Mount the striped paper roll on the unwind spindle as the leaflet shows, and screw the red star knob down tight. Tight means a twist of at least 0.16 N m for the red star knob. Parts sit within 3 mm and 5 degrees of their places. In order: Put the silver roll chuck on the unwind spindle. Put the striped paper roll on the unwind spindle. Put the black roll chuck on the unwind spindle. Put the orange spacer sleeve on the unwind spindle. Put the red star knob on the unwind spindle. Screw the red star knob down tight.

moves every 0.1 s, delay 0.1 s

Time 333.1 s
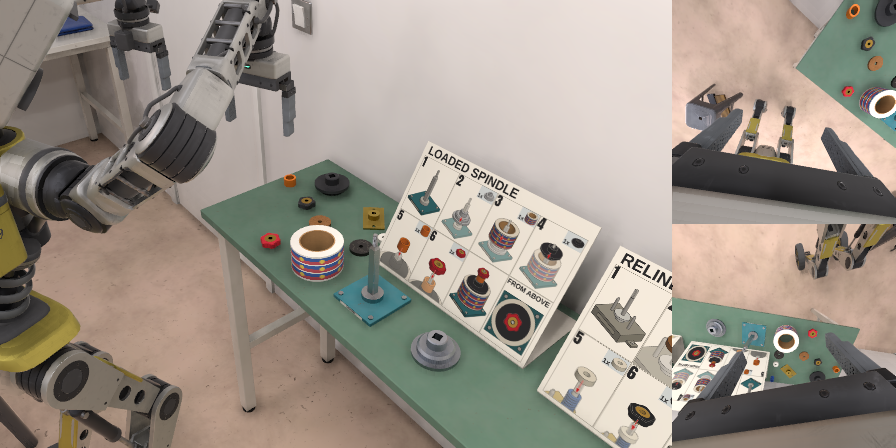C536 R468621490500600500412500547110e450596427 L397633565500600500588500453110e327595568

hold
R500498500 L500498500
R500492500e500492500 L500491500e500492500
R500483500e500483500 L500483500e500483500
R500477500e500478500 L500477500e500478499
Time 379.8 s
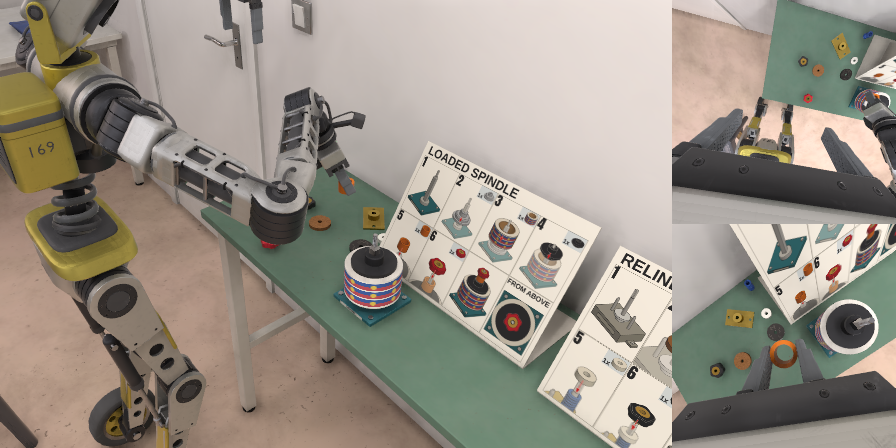C536 R511672518541590512527500404033e477632441 L451610576500600500563500423110e387572606

R521494452499504500500
R521497454499504499500
R520501456500503500500
R516507465500502500500
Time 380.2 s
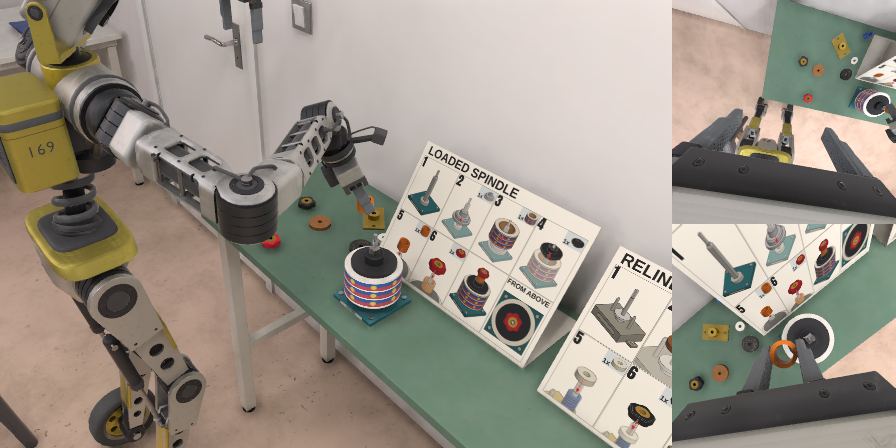C536 R520671497541591509522500402033e468620427 L451610576500600500563500423110e387572606

R511511476
R506513488500501500500
R501512496
R499508499
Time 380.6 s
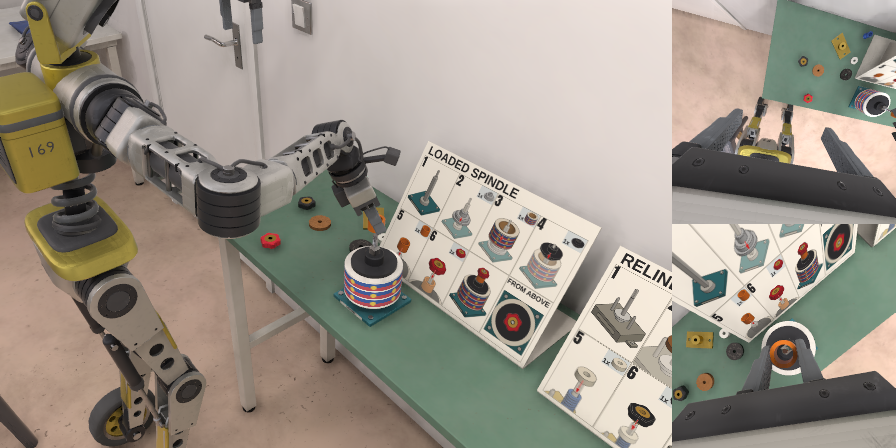C536 R523676491542591509520500402033e465617424 L451610576500600500563500423110e387572606

hold
R500500500
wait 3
R501507502
R501514503
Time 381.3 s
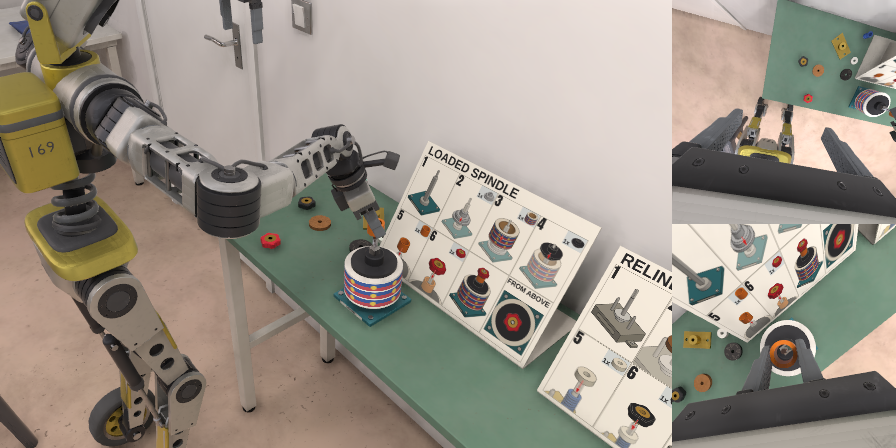C536 R523677491542591509520500402033e465617424 L451610576500600500563500423110e387572606

R501519502
R500520501
R500519500
R500517500
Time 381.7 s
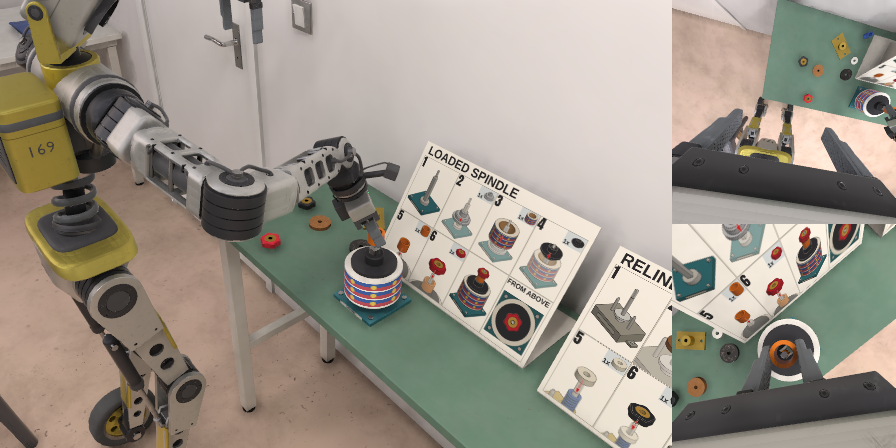C536 R523685492542591509520500402033e467620425 L451610576500600500563500423110e387572606

R500514500
R500511500
R500506500
hold
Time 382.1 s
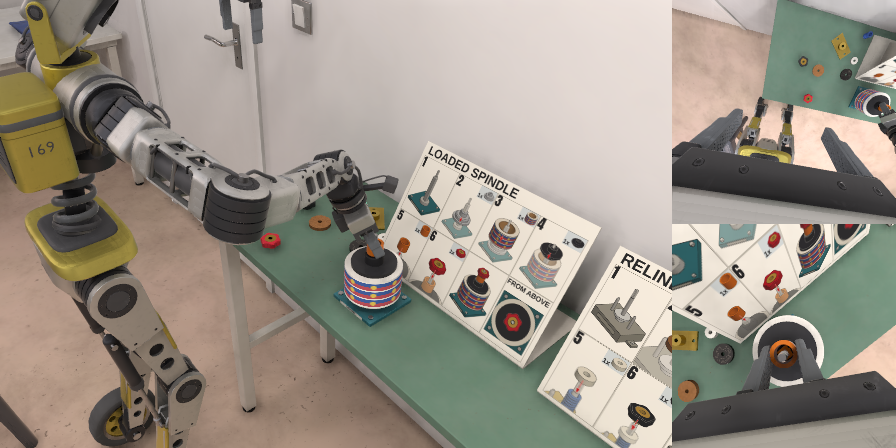C536 R523691492542591509520500402033e467621426 L451610576500600500563500423110e387572606

hold
R500501500500500500514
hold
hold
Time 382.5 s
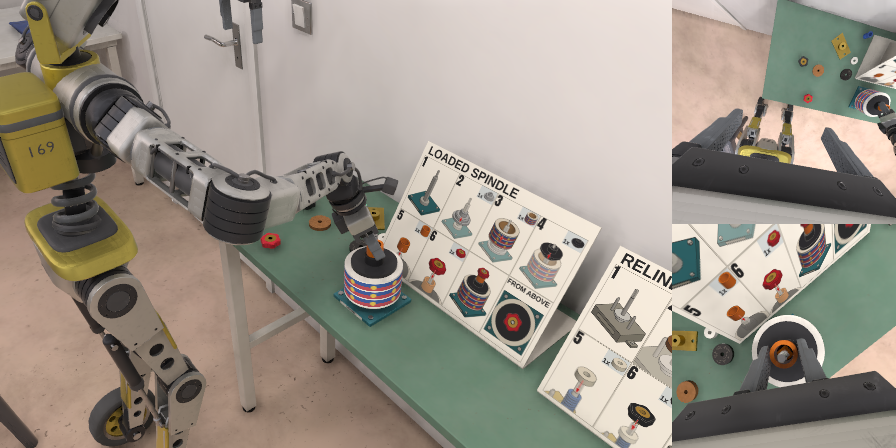C536 R523691492542590509520500402047e467621426 L451610576500600500563500423110e387572606

hold
R500494500
R501482500
R492477500500499500500
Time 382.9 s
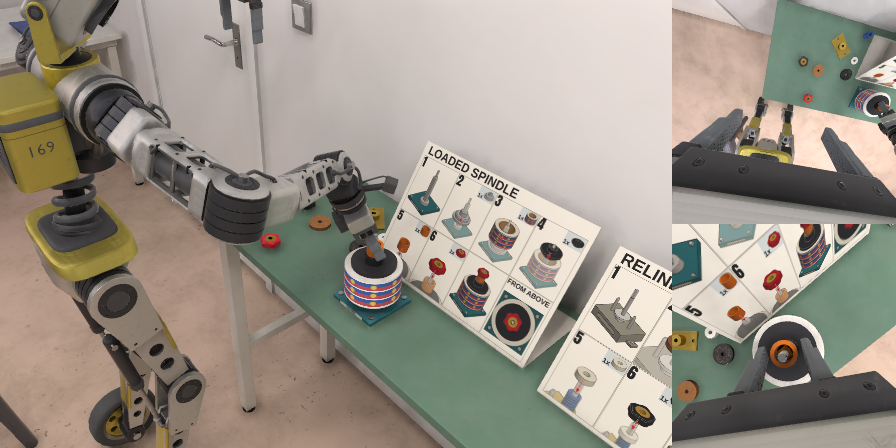C536 R523688492542590509520500402047e467620426 L451610576500600500563500423110e387572606

R475480501500497501500
R461489507499493503500
R454501516499490504500
R453511524498487505523
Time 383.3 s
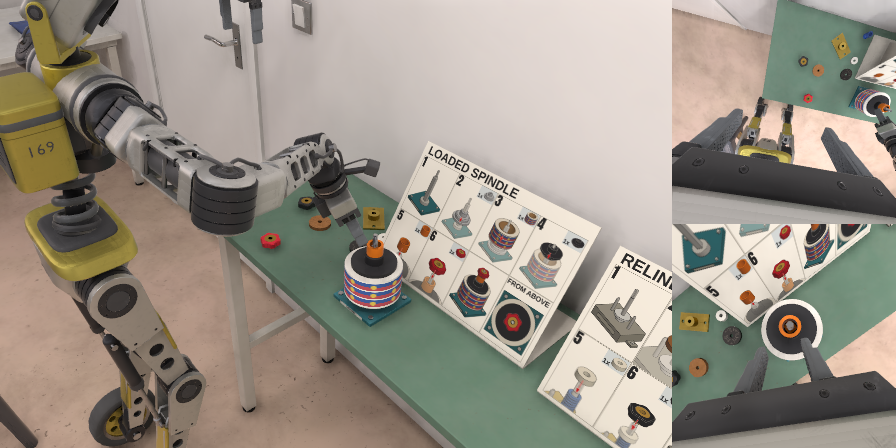C536 R511682494539591511527500404047e464615423 L451609576500600500563500423110e387572606

R456517529498486506500
R459519532497487507500
R461519535496487507500
R462517538496488507500
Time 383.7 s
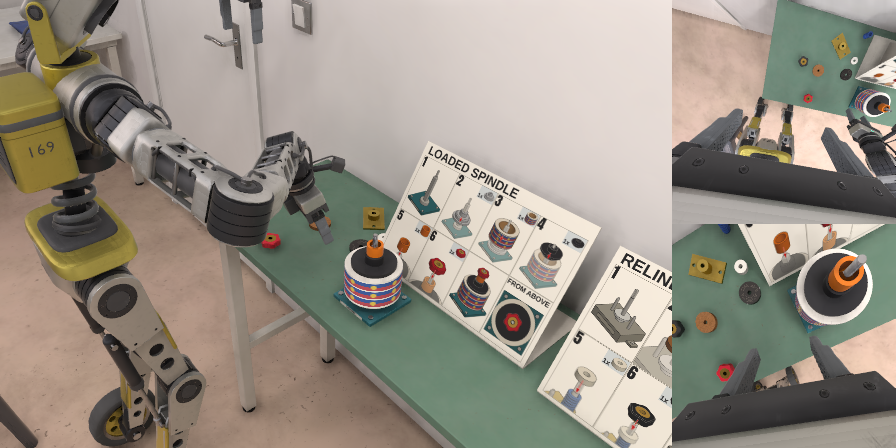C536 R492690507528595514546500411070e468623427 L451610576500600500563500423110e387572606

R462515539496490508500e520542539
R463516540495491508500e518541546
R466517540494490508500e515538552
R468520539493489509500
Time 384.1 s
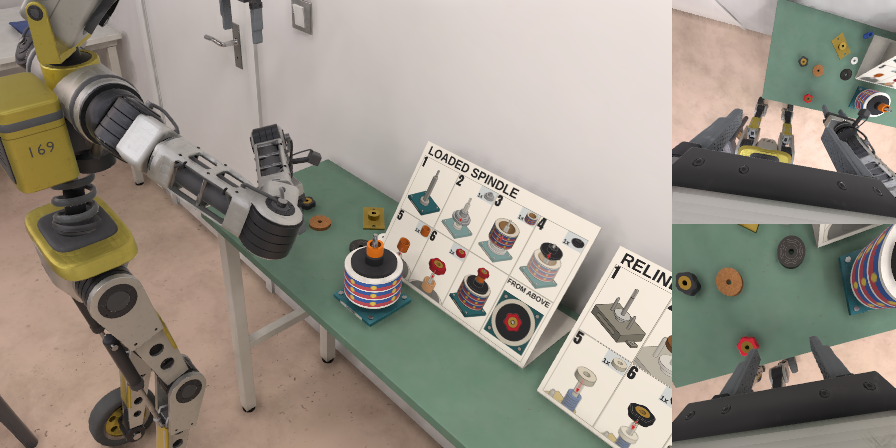C536 R476697524515598510559500420070e476642444 L451609576500600500563500423110e387572606

R471523536493488509500
R476524528494488507500
R484523517495490505500
R492519508497493503500
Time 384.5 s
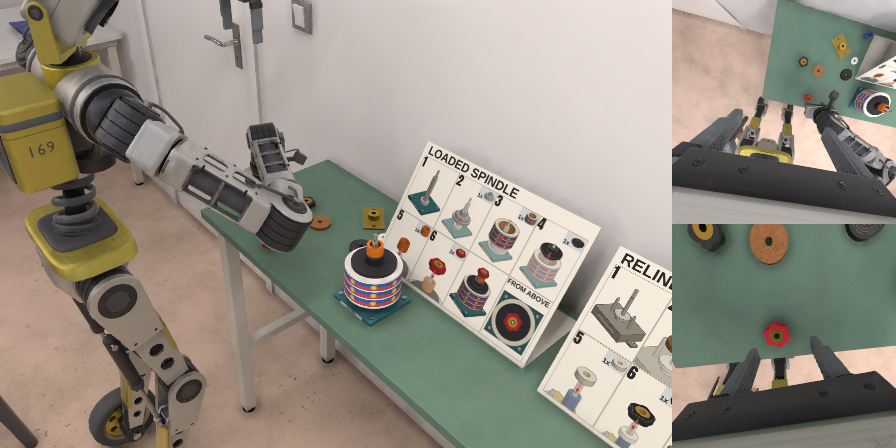C536 R464707538502600501573499431070e479655465 L451610576500600500563500423110e387572606

R497515502
R500509500
hold
hold
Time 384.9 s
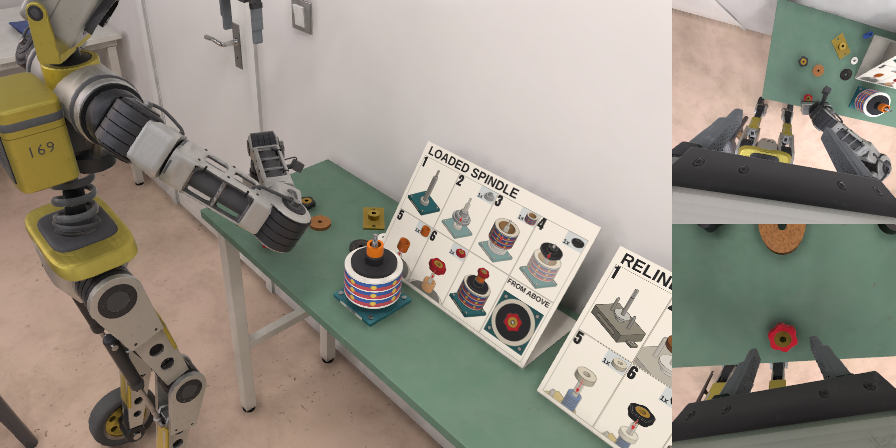C536 R463712539500600500576499435070e478658468 L451610576500600500563500423110e387572606

R500500500
hold
R500505500500501500500
R500514502500503501500
R500520502500503501500
R500520501501502500500
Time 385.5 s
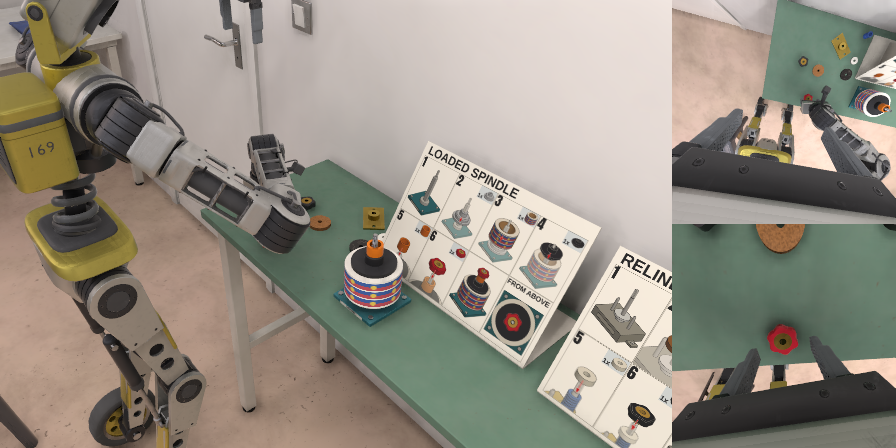C536 R463716539500600500574500432070e477659469 L451610576500600500563500423110e387572606

R499517501
R499513500
R499508499
R500503500
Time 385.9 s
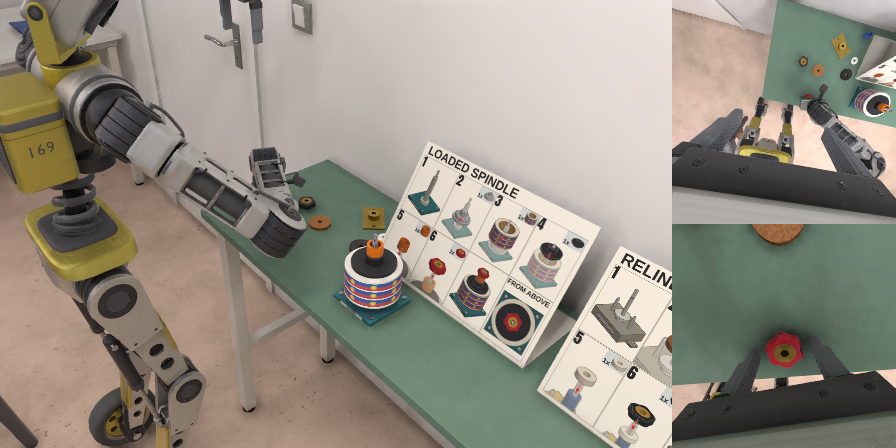C536 R463723539500600500573500432070e475661468 L451610576500600500563500423110e387572606

hold
R500500500
R500500500500500500460
R500500500500500500460
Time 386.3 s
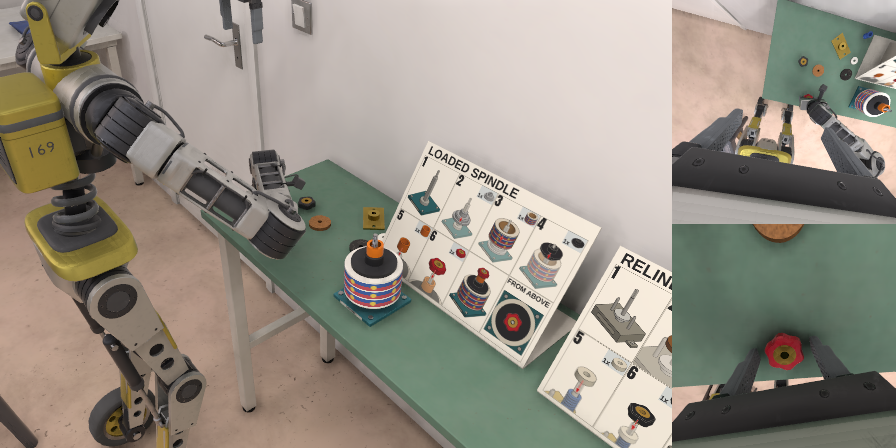C536 R463723539500600500573501432059e475661468 L451610576500600500563500423110e387572606

R500500500500500500460
R500500500500500500490
R500493500500500500490
R500482500500500500490
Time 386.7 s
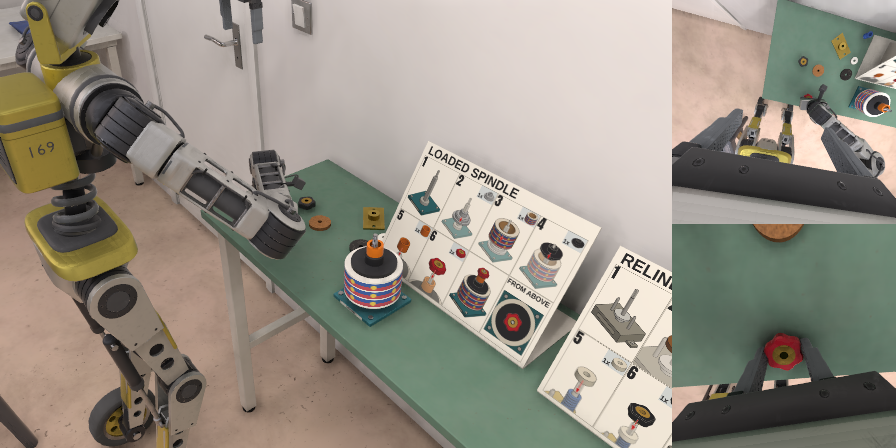C536 R463723539500600500573500432047e475661468 L451610576500600500563500423110e387572606

R500473500
R500472500
R500478500
hold
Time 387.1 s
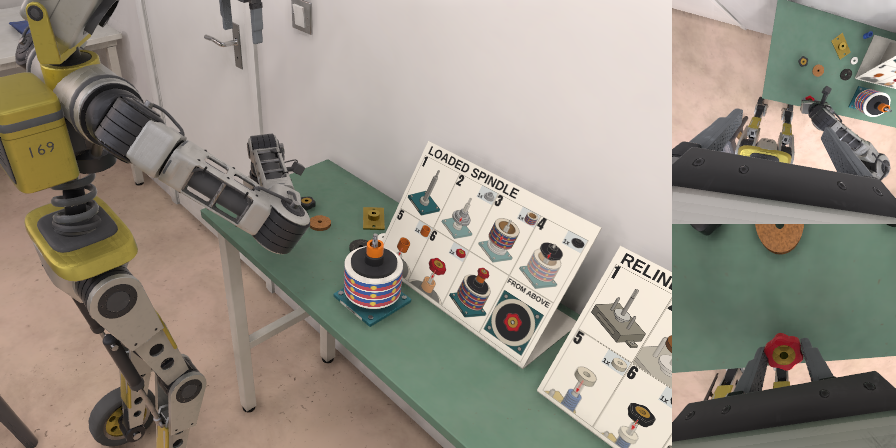C536 R463712539500600501573501432047e478658468 L451610576500600500563500423110e387572606

R500498500
hold
hold
R506490495500501500500
R513479490
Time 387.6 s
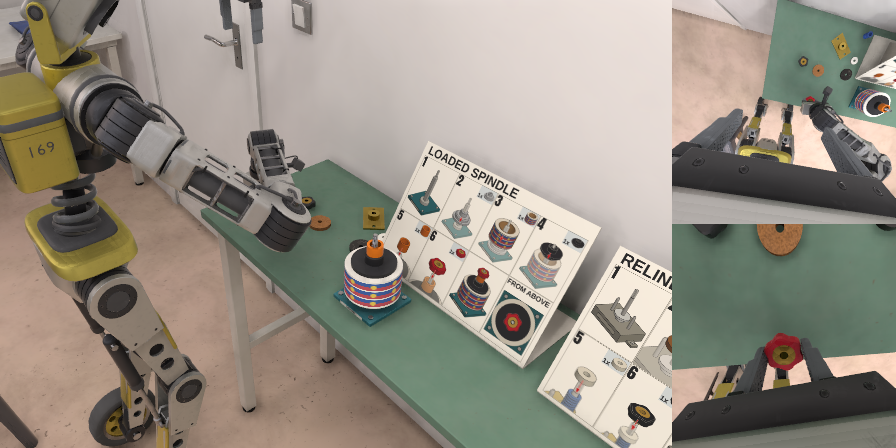C536 R463711539500600500573501432047e478657468 L451610576500600500563500423110e387572606

R522473483500503500500
R528472476499504500500
R531471473499505500500
R533472472500505500500
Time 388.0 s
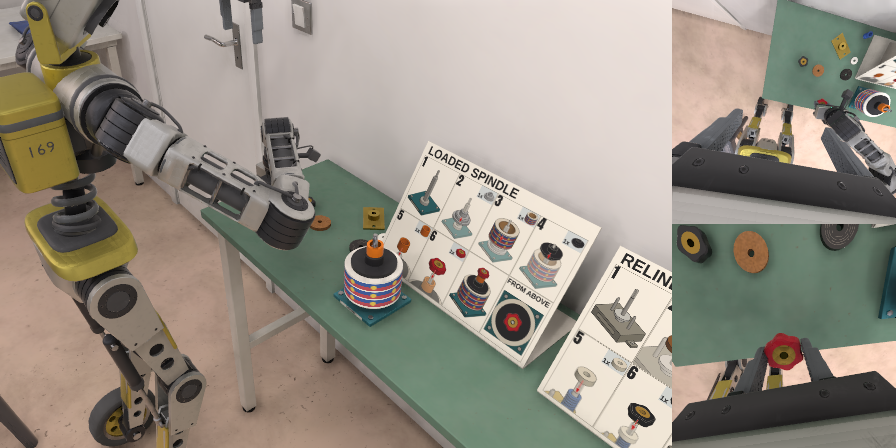C536 R475697529500600500569500427047e480647457 L451610576500600500563500423110e387572606

R533473472500505500500
R533475472500505500500
R534476471500506500500
R534477471500506500500
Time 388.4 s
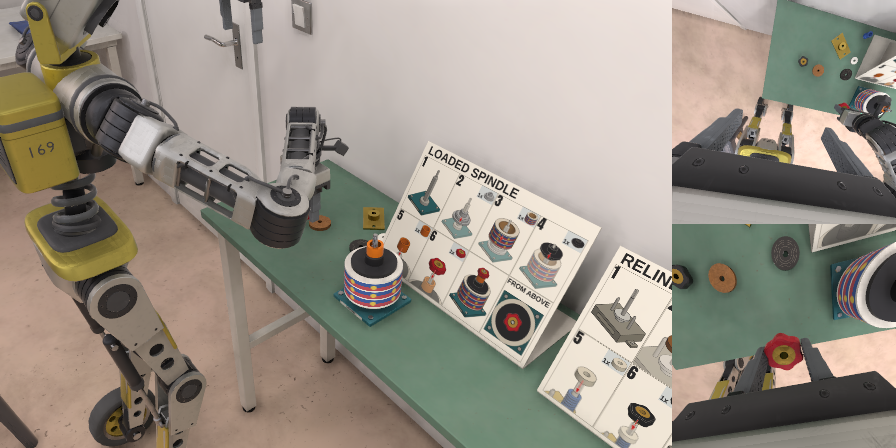C536 R490686517500600501563501422047e479637445 L451610576500600500563500423110e387572606

R535477470499506500500
R536478470499507500500
R536479471500507500500
R536481472500507500500
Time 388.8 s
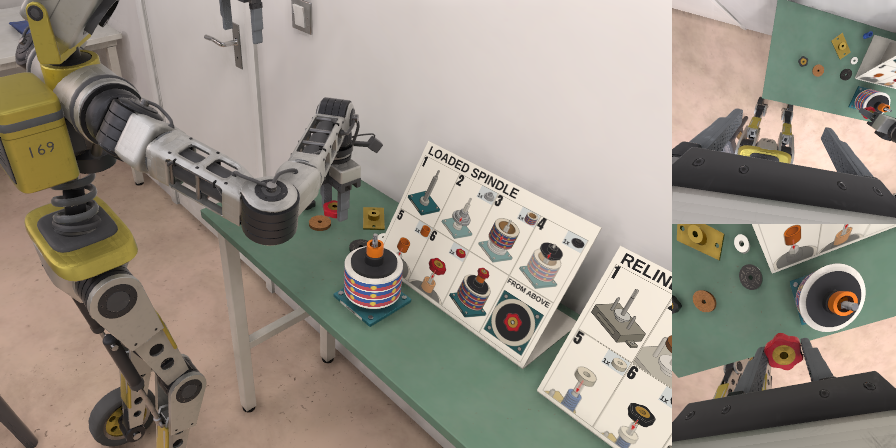C536 R505676504499600500555501416047e476630438 L451610576500600500563500423110e387572606

R537486471500508500500
R536493471500507499500
R527503478499505499500
R517511487
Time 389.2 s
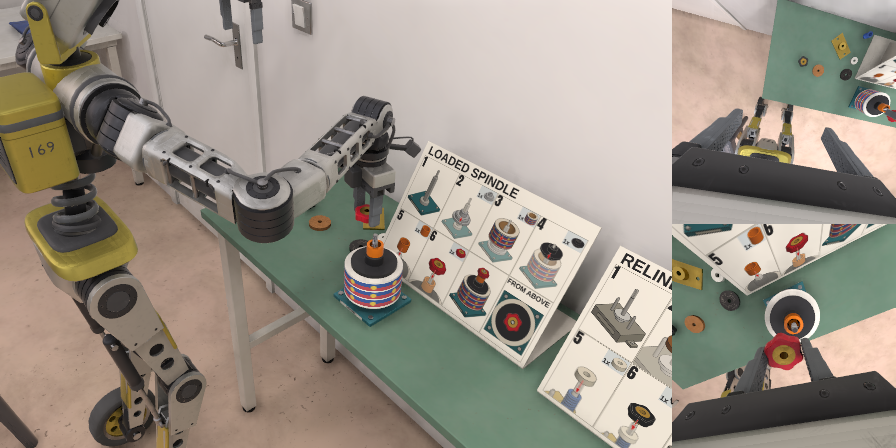C536 R520673492499600501546501411047e475628436 L451610576500600500563500423110e387572606

R508514495
R502512499
hold
R499502500
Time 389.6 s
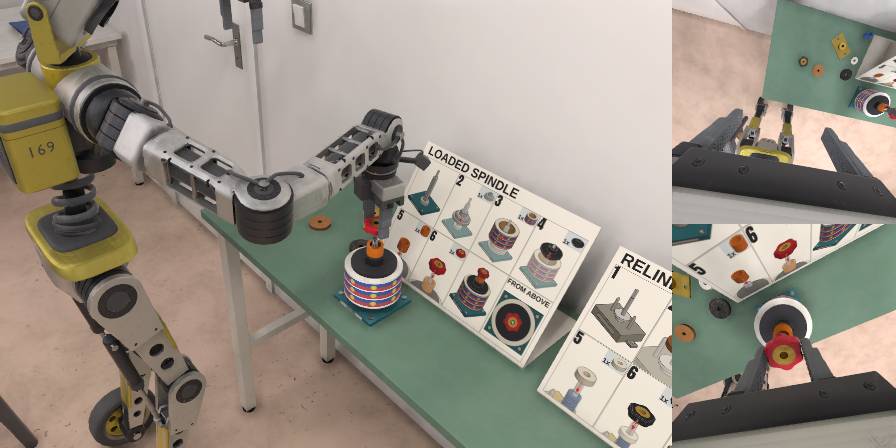C536 R522678491500600500546500411047e475629436 L451610576500600500563500423110e387572606

hold
hold
R500503500
R500505501
R500506501
